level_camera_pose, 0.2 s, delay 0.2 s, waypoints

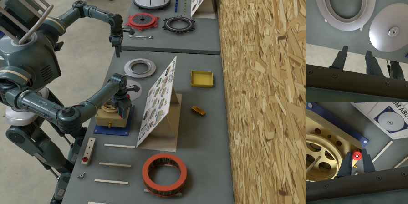R -162 1084 1067, 0 100 0, 65 0 -76, 24. L -212 1037 1526, 0 100 0, -11 0 -99, 43. Base. Camera 2019, -1 68 73, 100 1 0
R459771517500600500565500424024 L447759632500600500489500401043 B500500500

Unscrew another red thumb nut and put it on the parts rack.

R459770517500600500565500424039 L447759632500600499490499401043 B499500500
